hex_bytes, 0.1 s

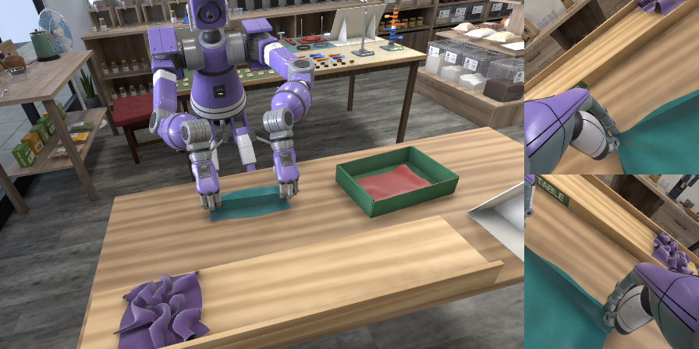R -186 608 746, -3 99 13, 22 14 -97, 0, tips 16 43 123, 21 56 125, 4 55 124, -13 52 122. L 19 608 775, -4 99 13, -22 -14 97, 0, tips 15 -43 122, 21 -56 125, 4 -55 124, -13 -51 122. Base. Camera 658, -4 57 82, 100 7 0

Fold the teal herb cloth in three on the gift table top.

7FF82582283E7FF801FFF8008008008008008008008008008008008008087EC82E7C68067F0FFF800800800800800800800800800800800800800800800
